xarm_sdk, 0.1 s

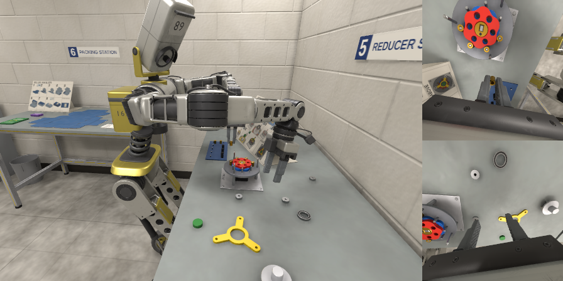R 469 -291 141, -19 -12 -97, 24 -97 7, 56. L 364 -7 139, 0 1 -100, -100 9 1, 13. Base. Camera 275 -854 485, 0 93 -38, 100 0 1
right.set_servo_cartesian([468.7, -290.7, 140.7, 175.6, 12.4, 13.0])
right.set_gripper_position(430)
left.set_servo_cartesian([364.0, -6.6, 139.1, 179.7, 0.5, -95.4])
left.set_gripper_position(99)
base.move(0.0, 0.0, 0.0)

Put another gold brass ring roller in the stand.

right.set_servo_cartesian([472.3, -347.5, 121.3, 175.2, 16.7, 18.7])
left.set_servo_cartesian([378.1, -65.9, 144.6, 180.0, 0.3, -95.4])
left.set_gripper_position(45)
base.move(0.1, -0.1, 0.0)
